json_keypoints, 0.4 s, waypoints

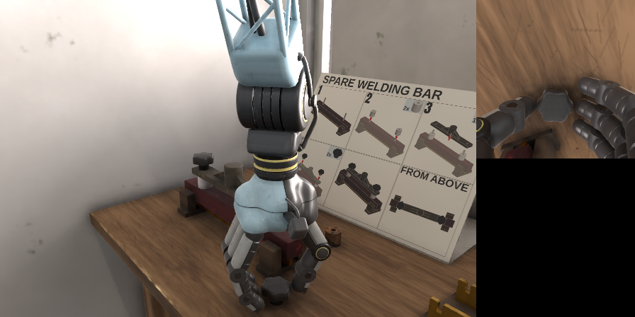R 482 -493 33, 0 0 -100, -9 100 0, 49, tips 0 -38 176, 30 35 178, 0 35 178, -30 35 178. Camera -69 -401 426, 94 -7 -33, -9 -100 -3
{"arm": {"points": [482.3, -493.3, 152.7, 485.4, -527.8, 32.7, 479.3, -458.8, 32.7], "thumb": [0.0, -37.6, 176.0], "index": [30.3, 34.7, 178.1], "middle": [0.0, 35.0, 178.3], "ring": [-30.3, 34.6, 178.3]}}

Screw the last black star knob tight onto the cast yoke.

{"arm": {"points": [480.2, -495.3, 152.5, 482.5, -523.1, 32.5, 478.0, -467.5, 32.5], "thumb": [0.0, -30.0, 175.5], "index": [30.3, 27.8, 178.1], "middle": [0.0, 27.3, 178.3], "ring": [-30.3, 27.5, 178.3]}}
